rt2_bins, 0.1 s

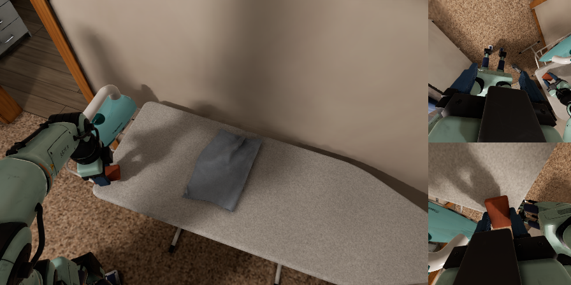R 162 -366 932, 0 0 -100, -98 22 0, 44. L 297 -21 1184, 0 0 -100, 0 -100 0, 94. Camera -203 -475 1596, 43 -28 -86, -45 -89 7

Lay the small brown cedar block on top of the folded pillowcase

0 122 112 128 128 128 128 162 128 128 128 128 128 128 0
